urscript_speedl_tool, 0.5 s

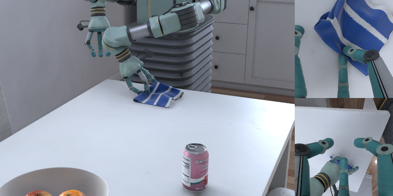R -194 514 1935, 5 95 -29, 81 13 57, 45, tips 0 -31 147, 26 15 146, -26 15 147. L -10 630 1803, 51 86 -4, 49 -33 -81, 52, tips 0 7 146, 73 -42 146, -8 -7 146. Camera 657, 0 34 94, 100 1 0

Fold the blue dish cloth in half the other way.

speedl(in_tool([0.000, 0.000, 0.000, 0.00, 0.00, 0.00]), a=5) # right
rq_move(175) # right
set_thumb([0.000, 0.000, 0.000]) # right
set_index([0.000, 0.000, 0.000]) # right
set_middle([0.000, 0.000, 0.000]) # right
speedl(in_tool([-0.006, -0.010, 0.002, -0.02, 0.00, 0.03]), a=5) # left
rq_move(188) # left
set_thumb([0.000, 0.000, 0.000]) # left
set_index([0.000, 0.000, 0.000]) # left
set_middle([0.000, 0.000, 0.000]) # left
